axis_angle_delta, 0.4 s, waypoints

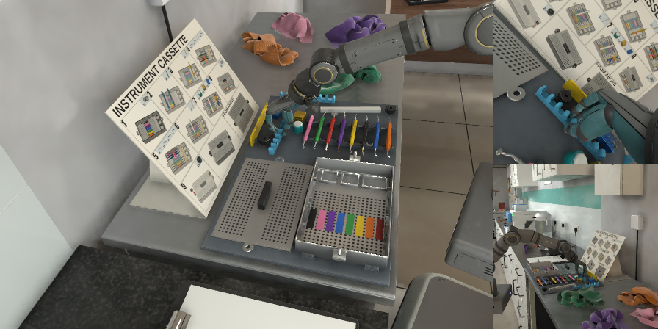R 624 102 22, 0 0 -100, 96 26 0, 7, tips 13 30 104, 18 49 105, 4 50 105. Base. Camera 189 779 642, 48 -57 -67, -82 -56 -11

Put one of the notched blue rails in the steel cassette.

position: -1.7 0.8 6.3; rotation: 0.00 0.09 1.00 5.7; gripper: 0.0; thumb: 0.2 1.7 -0.7; index: -0.1 -1.1 -0.5; middle: 0.0 -0.6 -0.2
base: 0.0 0.0 0.0
